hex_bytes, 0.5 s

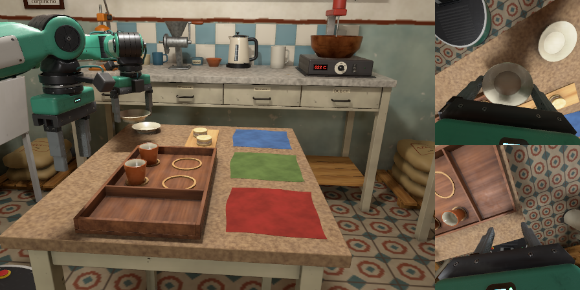R -261 232 576, 0 100 0, -22 0 -97, 60. L -258 269 1022, 0 100 0, 68 0 73, 103. Base. Camera 373, 0 34 94, 100 -1 0

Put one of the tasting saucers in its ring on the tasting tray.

8058018038008008007413AA6CD7E68008008001B2800800800
